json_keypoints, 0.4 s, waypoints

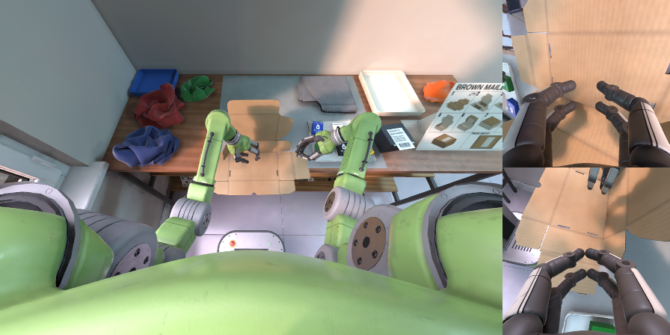R 485 -218 79, 4 64 -77, 95 20 22, 0, tips 18 -10 146, 18 6 146, -18 8 147, -18 -7 146. L 480 1 54, 0 -43 -90, -6 90 -43, 30, tips 18 23 147, 18 -23 147, -18 -23 147, -18 23 147. Base. Head 0 64. Camera 95 -1 733, 44 0 -90, 0 -100 0
{"right": {"points": [480.2, -295.0, 170.9, 475.5, -220.5, 76.4, 494.6, -216.4, 80.8], "thumb": [18.3, -9.6, 146.4], "index": [18.4, 6.4, 145.9], "middle": [-18.4, 8.1, 146.5], "ring": [-18.4, -7.1, 146.3]}, "left": {"points": [479.8, 52.4, 162.1, 478.2, 23.4, 43.0, 481.1, -21.5, 64.4], "thumb": [18.4, 22.7, 146.6], "index": [18.4, -23.1, 146.6], "middle": [-18.4, -22.9, 146.6], "ring": [-18.4, 23.2, 146.7]}, "base": [0.0, 0.0, 0.000], "head": [0.001, 1.116]}

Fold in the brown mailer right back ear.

{"right": {"points": [526.9, -326.9, 161.9, 527.3, -244.0, 74.6, 547.2, -243.7, 77.2], "thumb": [18.2, 9.1, 137.6], "index": [18.4, -17.8, 132.5], "middle": [-18.4, -17.5, 132.4], "ring": [-18.4, 17.4, 132.4]}, "left": {"points": [480.8, 40.2, 144.3, 481.4, 12.7, 24.8, 482.0, -32.4, 45.6], "thumb": [18.4, 22.5, 146.6], "index": [18.4, -23.2, 146.6], "middle": [-18.4, -23.2, 146.6], "ring": [-18.4, 23.3, 146.6]}}
